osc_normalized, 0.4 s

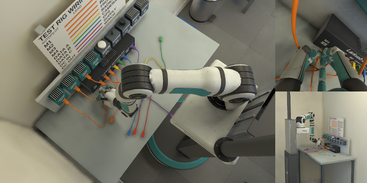R 557 244 903, 82 -2 -58, -21 -95 -25, 6, tips 0 -10 141, 7 -2 139, 6 8 140, -3 13 142, -12 -11 143. Base. Camera 192 420 2126, 16 -24 -96, -79 -61 2

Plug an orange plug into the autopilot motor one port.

[0.019, -0.003, 0.000, 0.000, 0.000, 0.000, 0.96, 0.000, 0.000, 0.000, 0.000, 0.000, 0.000, 0.000, -0.006, 0.001, 0.000, 0.000, 0.000, 0.000, 0.000, 0.000, 0.000, 0.000, 0.000]
